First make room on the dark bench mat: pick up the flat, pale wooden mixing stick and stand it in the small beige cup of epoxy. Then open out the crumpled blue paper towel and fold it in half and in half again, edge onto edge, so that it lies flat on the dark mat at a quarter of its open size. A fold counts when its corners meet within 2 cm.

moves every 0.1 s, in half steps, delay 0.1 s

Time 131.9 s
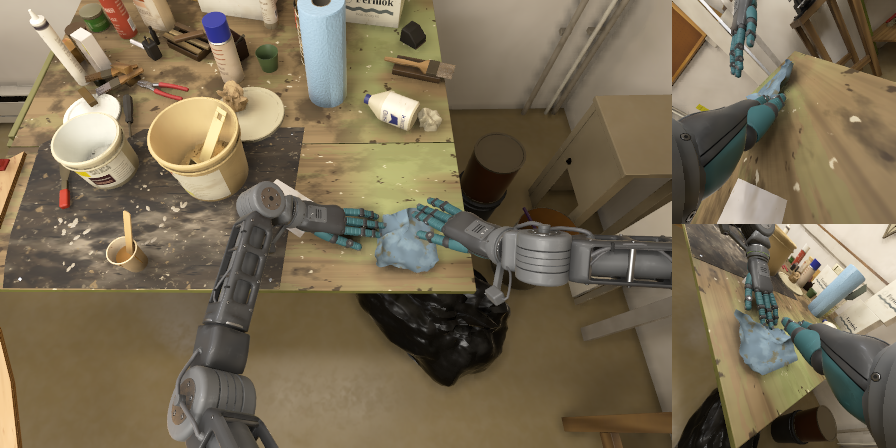C562 R552683331501599512437491578028t555604575i526643597m504650606r482645597e653617284 L494705349518598511402518502033t555396575i527353592m504342597r482357597e448658260

R502502506500490500500 L493522491m500515515r501501502
R506502511500482500500e510484497 L500510490i500517516m500514514r501502503
R509502515500476500500 L507498492i499517516m500513513
R511502517500474500500 L511488494i499518515m500511510r500500501
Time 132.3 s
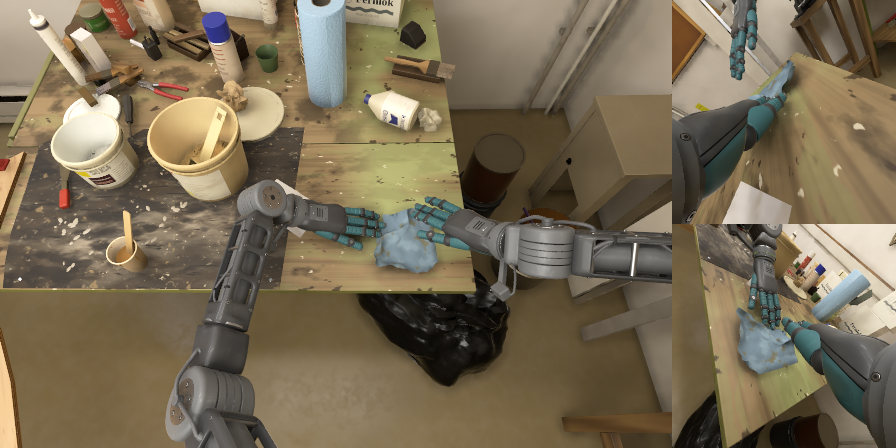C562 R553683333500599512431491572028t555604575i526643597m504650606r482645597e654616284 L494703348516598511401516501029t556396575i527358598m504346602r483359600e447658260

R513502520500472500500 L514482495i499516513r500498499e492484509
R513502520500472500500 L515478496i499512509m501505504r500497498
R512500521500472500500 L513476497m501501499r500497497
R512502521500474500500 L514486499i500502502m500495495
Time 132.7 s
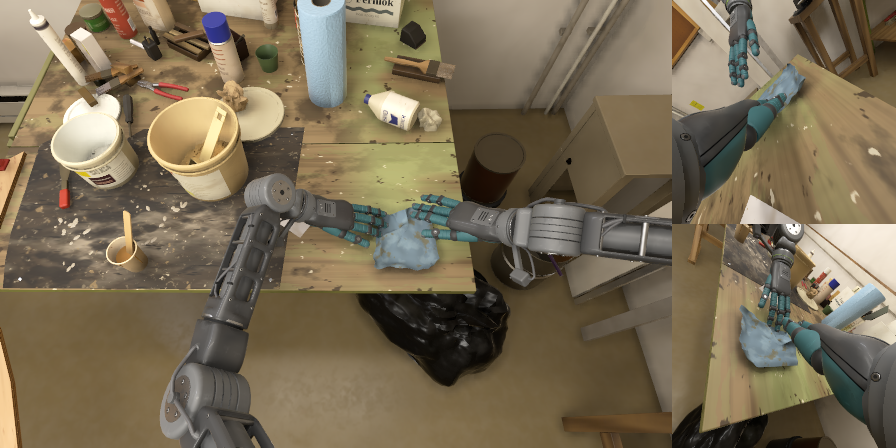C562 R555684337498599512418491557028t555604575i526643597m504650606r482645597e656612283 L497699348511599509401511500017t556396575i526372610m505355610r483356599e446656261

R513502523500474500500 L513502500i501496498m500493493
R513504523500472500500 L508520501i501489492m500493494
R512502521500472500500 L499532498i501488490
R512502521500472500500 L489540499i501488488
